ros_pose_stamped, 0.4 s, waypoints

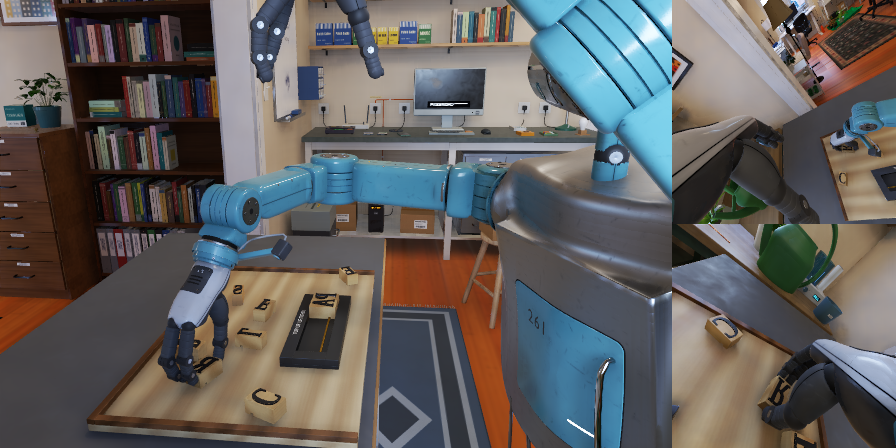R 620 -150 896, 0 0 -100, 69 73 0, 42, tips 15 17 125, 21 74 125, 4 74 125. L 471 -43 1283, 0 0 -100, -100 0 0, 96, tips 15 12 123, 21 -106 124, 4 -106 125. Base. Camera 606 476 1280, -26 -92 -29, -96 28 -1
right_pose: {position: {x: 0.6200, y: -0.1500, z: 0.8955}, orientation: {x: 0.369, y: 0.929, z: -0.002, w: 0.000}}
right_gripper: {position: 0.0422}
right_thumb: {thumb_x: 0.0153, thumb_y: 0.0169, thumb_z: 0.1247}
right_index: {index_x: 0.0209, index_y: 0.0741, index_z: 0.1254}
right_middle: {middle_x: 0.0037, middle_y: 0.0742, middle_z: 0.1251}
left_pose: {position: {x: 0.4708, y: -0.0428, z: 1.2834}, orientation: {x: -0.707, y: 0.707, z: 0.000, w: 0.000}}
left_gripper: {position: 0.0960}
left_thumb: {thumb_x: 0.0152, thumb_y: 0.0120, thumb_z: 0.1231}
left_index: {index_x: 0.0212, index_y: -0.1057, index_z: 0.1242}
left_middle: {middle_x: 0.0041, middle_y: -0.1062, middle_z: 0.1253}
base: {forward: 0.0000, left: 0.0000, turn_left: 0.000}

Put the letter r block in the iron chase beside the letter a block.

right_pose: {position: {x: 0.6095, y: -0.1545, z: 0.9266}, orientation: {x: 0.315, y: 0.949, z: -0.004, w: 0.000}}
right_gripper: {position: 0.0253}
right_thumb: {thumb_x: 0.0166, thumb_y: 0.0369, thumb_z: 0.1204}
right_index: {index_x: 0.0210, index_y: 0.0614, index_z: 0.1224}
right_middle: {middle_x: 0.0039, middle_y: 0.0661, middle_z: 0.1232}
left_pose: {position: {x: 0.4709, y: -0.0428, z: 1.2834}, orientation: {x: -0.707, y: 0.707, z: 0.000, w: 0.000}}
base: {forward: 0.0001, left: -0.0001, turn_left: 0.000}
